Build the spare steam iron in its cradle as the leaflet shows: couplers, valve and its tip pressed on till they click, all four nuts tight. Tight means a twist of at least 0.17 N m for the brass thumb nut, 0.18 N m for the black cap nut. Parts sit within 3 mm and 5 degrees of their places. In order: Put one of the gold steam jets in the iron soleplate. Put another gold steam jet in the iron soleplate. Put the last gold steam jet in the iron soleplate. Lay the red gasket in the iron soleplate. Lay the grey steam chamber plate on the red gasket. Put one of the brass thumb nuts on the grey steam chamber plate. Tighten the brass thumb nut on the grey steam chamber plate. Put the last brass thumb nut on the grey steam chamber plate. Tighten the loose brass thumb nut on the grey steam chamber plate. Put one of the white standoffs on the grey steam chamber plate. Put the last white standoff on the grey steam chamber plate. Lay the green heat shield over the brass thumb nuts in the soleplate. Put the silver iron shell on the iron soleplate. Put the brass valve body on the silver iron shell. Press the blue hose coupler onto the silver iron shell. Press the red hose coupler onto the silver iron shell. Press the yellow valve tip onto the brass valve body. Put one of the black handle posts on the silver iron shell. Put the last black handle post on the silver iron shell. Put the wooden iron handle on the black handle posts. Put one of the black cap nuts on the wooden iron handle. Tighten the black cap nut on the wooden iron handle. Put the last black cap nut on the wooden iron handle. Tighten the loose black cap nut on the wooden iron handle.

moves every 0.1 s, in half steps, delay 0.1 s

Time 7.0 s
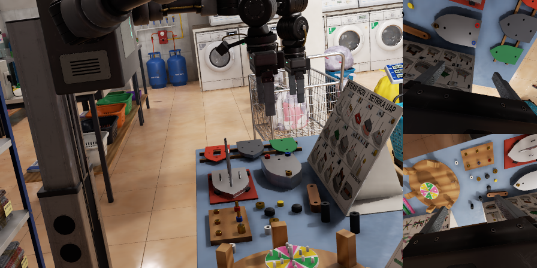C516 R527558507500600500498500600110e499479455 L563581616500600500498500600110e521500657

hold
R497496501 L496492503
R496490503500498500460e497486501 L494480508e500476513
R489500508499494497460e498482504 L478472525e495462540
R479522518500488496460e502488505 L455472547e489454573
R466552530501480494460e510496512 L432476568e477450601
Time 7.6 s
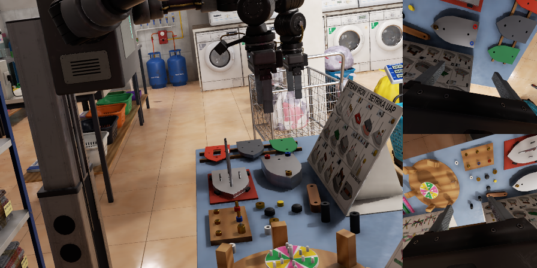C516 R526558507501600500496500600074e498477455 L561577619500600500498500600110e521496660

R455572542502474492466e519512519 L422478581e467440607
R449584546501470489500e528534524 L416478587e459432605
R447592545503468490500e532558526 L412476590e450428600
R448594543504468488500 L410476586e444444597
R449594541506468489500 L410476581e441466595
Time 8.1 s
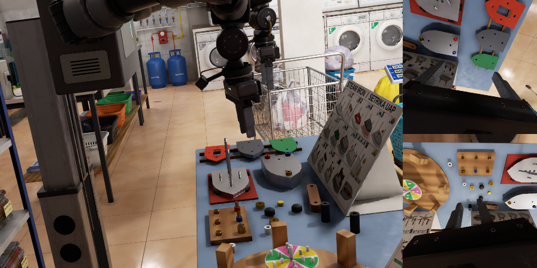C516 R515578517508600502473500596033e504482460 L542571639501600500498500600110e513481685

R447594545506468489500 L411476584e436484597
R448592547505468491500e518604530 L416476587e428484593
R447592549505468491500 L417476590e421470585
R448588547507468490500 L419478586e417474581
R449588546507468490500 L418478583e411488580
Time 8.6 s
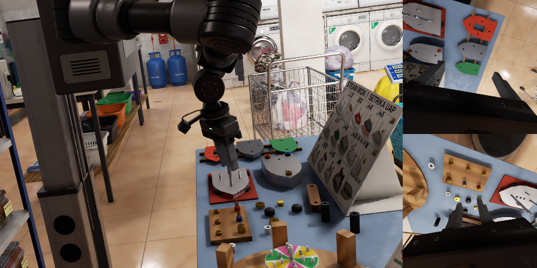C516 R502601529515599509447500585033e510506468 L521566660501600500498500600110e496474708

R450592544507468490500 L415476584e400498583
R456588540506472492500 L418476579
R465578532505478494500 L426478572
R477562517505486496500 L443484556
R490542506 L463488540e447504529
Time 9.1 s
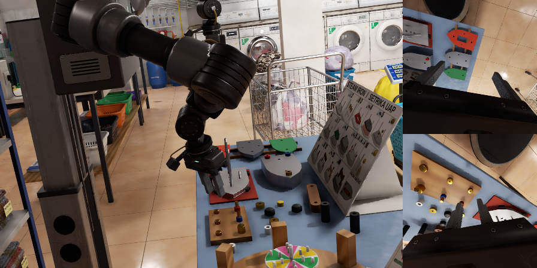C516 R492621539518597518429500571033e504531471 L502560679501600499498501600110e473474727

R501524498 L482494522e470496514
hold
R501502498500500500500
hold
hold
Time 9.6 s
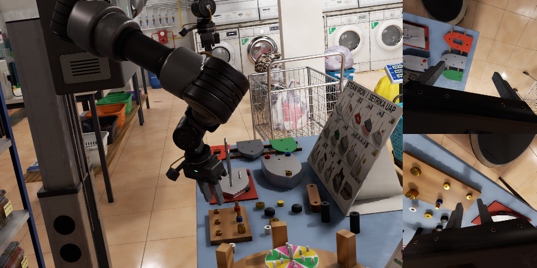C516 R491626539518597519428500570033e500537468 L498559683500600500498500600110e465474731

R500500500
hold
R500506500
R500512500
R498522499
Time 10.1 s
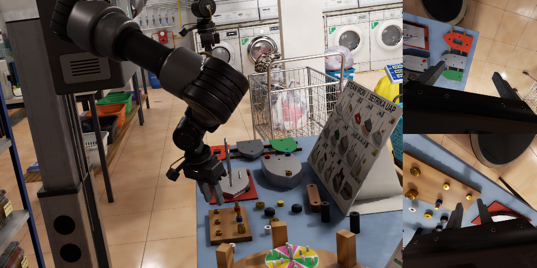C516 R491627539518597519428500570033e500537469 L498559683500600500498500600110e466474731

R499532497
R497532496
R499522497
R499512497
hold
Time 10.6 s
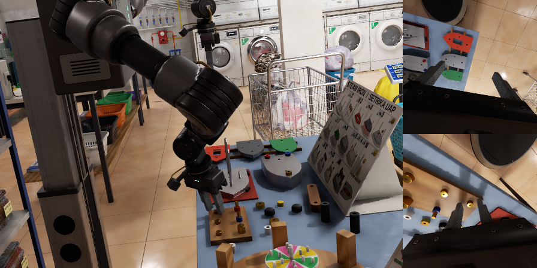C516 R491633539518597518428500570033e496541467 L498559683500600500498500600110e466474731

hold
R499500502500500500476
hold
R500500500
hold
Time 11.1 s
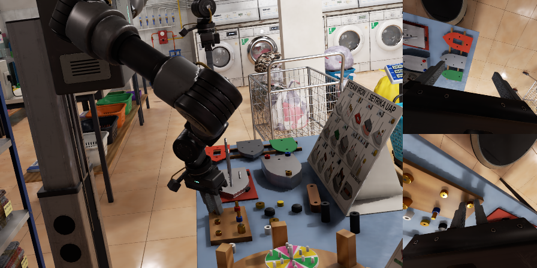C516 R491633539518597518428500570014e496542467 L498559683500600500498500600110e466474731

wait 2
R500484500500500500495
R500464500e521474504
R503434499e536452512
R507412504500498500500e553432523
R521398516499492502500
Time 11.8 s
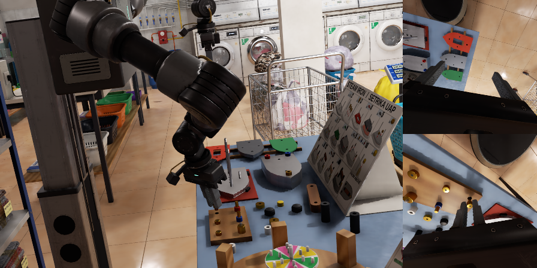C516 R491627538518596519428500570013e499537468 L498559683500600500498500600110e466474731

R537396528499486502500
R549398539497482501500
R553400546498480499500
R554400548500480500500
R551400549500480500500
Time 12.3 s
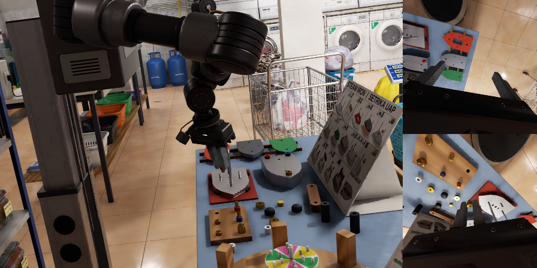C516 R500602545516597521421500561013e513515478 L498559684500600500498500600110e466474731

R550398547500478500500e520398531
R548400546500478500500e513400527
R551402549500478500500
R549412557500476500500
R540438562500474500500
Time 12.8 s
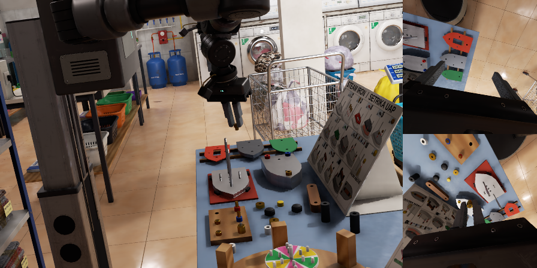C516 R512577557512597523411500546013e518491485 L498559683500600500498500600110e466474731

R524468567500474500500
R504510570500474500500
R487544572500474500500
R472576571500476500500
R463592566501478498500e516572574
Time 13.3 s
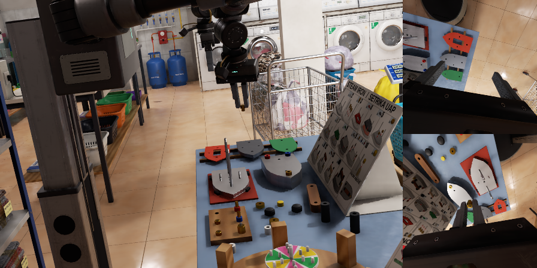C516 R517573573506597524403500525013e522488499 L498559683500600500498500600110e466474731

R461598561501478498500e508580567
R460600558503480499500e500584565
R462602555502482501500e493584564
R464606551500484500500
R473610542501486498500
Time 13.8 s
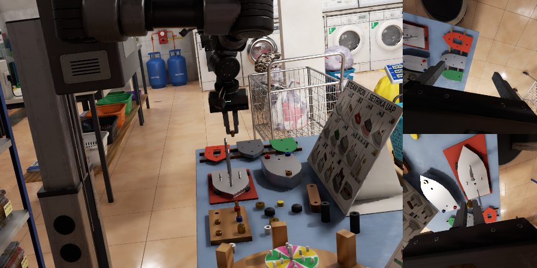C516 R508596589501597526400500507013e523508516 L498559683500600500498500600110e466474731

R480612530501490498500
R487606516500492500500
R492594507
R497568501e484544505
R500544500e490526502
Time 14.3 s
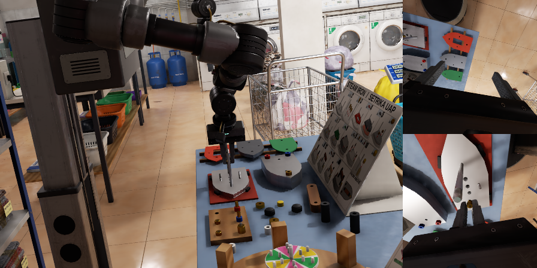C516 R504622596499597525400499498013e518528525 L498559684500600500498500600110e466474731

R503520499501500498500e496512500
R500508500e498506499
L500498500
hold
hold
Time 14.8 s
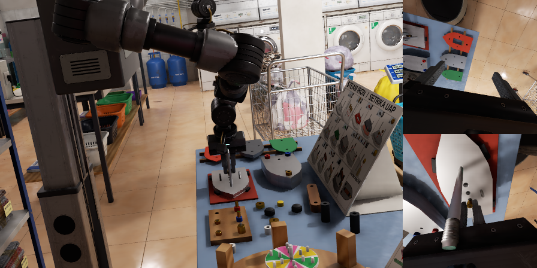C516 R504628596500597526400500498013e517532525 L498559684500600500498500600110e466474731

R498500499
R498504499
R498506499
R500506500
R500504500
R500504500
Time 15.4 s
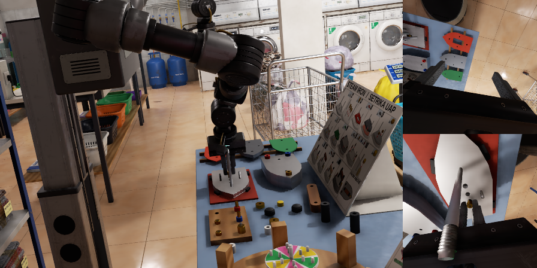C516 R504629596500597526400500498013e517532525 L498559684500600500498500600110e466474731

hold
R500502500
R500502500
R500504500
R499504497
R499506497
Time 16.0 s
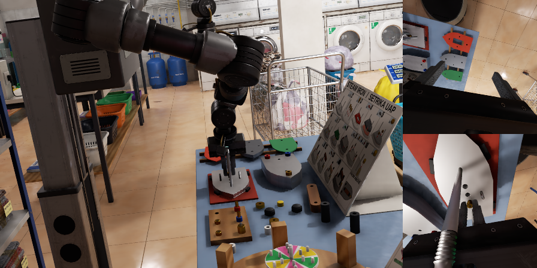C516 R504630596500597526400500498013e516533525 L498559684500600500498500600110e466474731

R499508497
R501512498
R501510498
hold
R500500500
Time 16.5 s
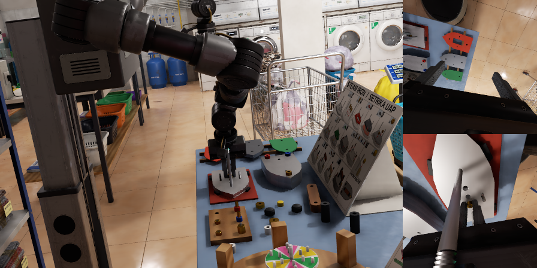C516 R504632596500597526400500498013e516534525 L498559684500600500498500600110e466474731

R498500499
hold
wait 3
R499500497500500500514
R499500497500500500508
hold
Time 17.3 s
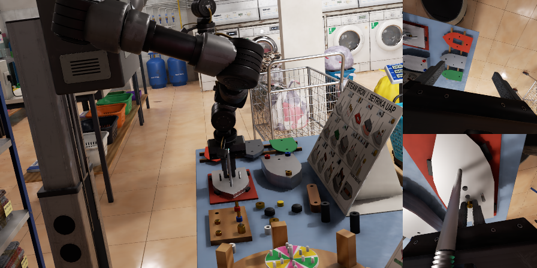C516 R504632596500597526400500498013e516534525 L498559684500600500498500600110e466474731

hold
R500496500
R498482499
R494464495
R483440477497496501500
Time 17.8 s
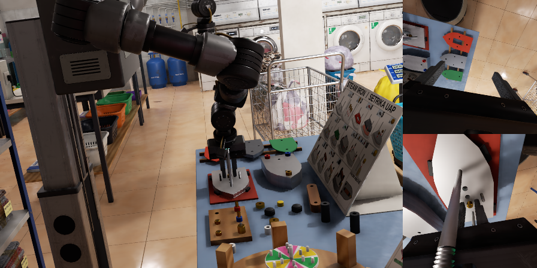C516 R503631596500597526400500498021e516534525 L498559683500600500498500600110e466474731

R470426462496490500511
R456420445494484499500e522436480
R449420437491482500500
R445424433489482499500
R445432428489480499500
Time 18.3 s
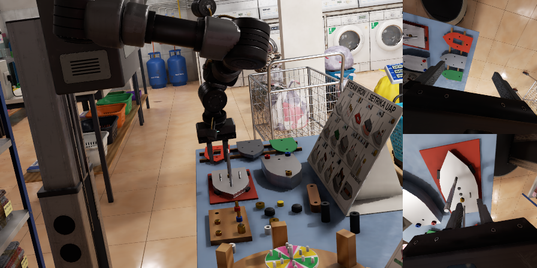C516 R495614586498598522401501489032e521521520 L498559683500600500498500600110e466474731

R452442414488478498500
R464458400487478500500
R481482386488476498500
R494508382488478498500e499490420
R507528384490480497500
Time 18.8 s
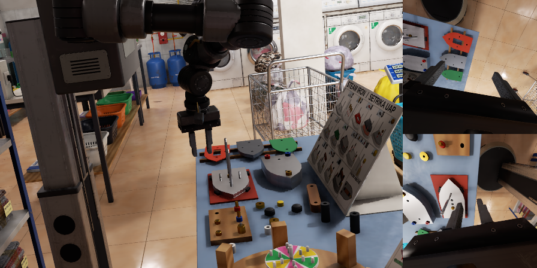C516 R485601565497599512404501472032e523510512 L498559684500600500498500600110e466474731

R513540389490480497500
R516546391490480497500
R516548396490482497500
R520550402491484495500
R516558414493486496500
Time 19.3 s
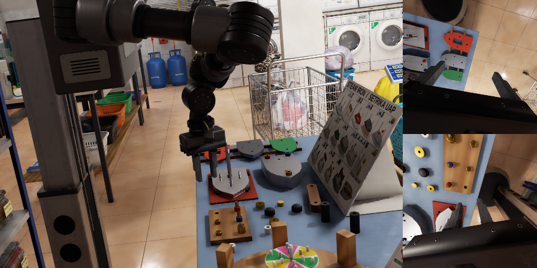C516 R488610538498600504410500456032e517515487 L498559684500600500498500600110e466474731

R514564439495490497500e465536441
R508564463496494498500e476536469
R504550484
R503530495
R500514500
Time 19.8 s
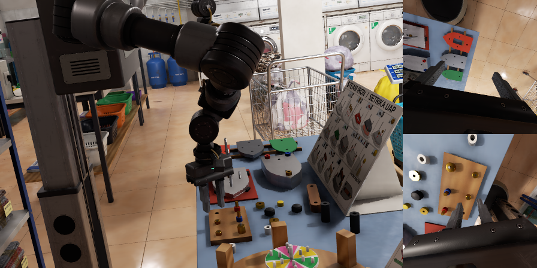C516 R490625524499600500414499449032e509523474 L498559683500600500498500600110e466474731

hold
hold
hold
R503506499
R504514500
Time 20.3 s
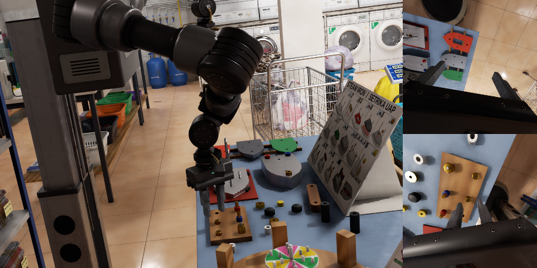C516 R490627524500600500414500449032e509525474 L498559683500600500498500600110e466474731

R504518500
R504516500
hold
hold
R500500500
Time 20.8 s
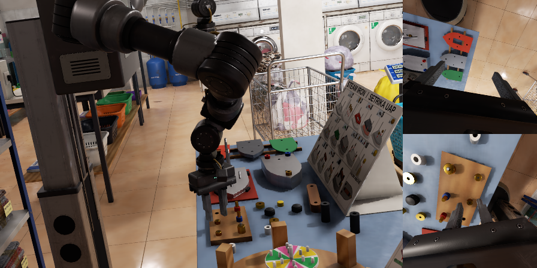C516 R492630524500600500414500449032e508527474 L498559683500600500498500600110e466474731

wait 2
R500508500
R500516500
R500518500
R500516500e489518494
hold
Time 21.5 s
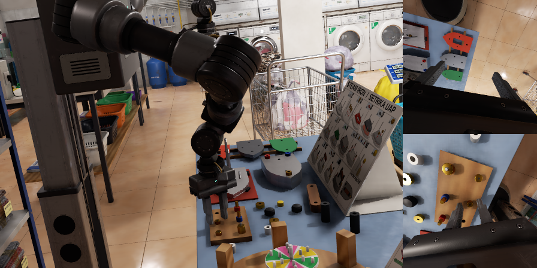C516 R492633524500600500414500449032e507528474 L498559683500600500498500600110e466474731

hold
hold
R500500500500500500477
hold
hold
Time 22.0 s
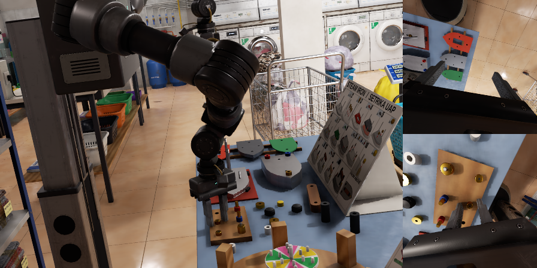C516 R492634524500600500414500449031e506530473 L498559684500600500498500600110e466474731

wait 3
R500500500500500500495
hold
hold
R500486500
R502466501
R503436499
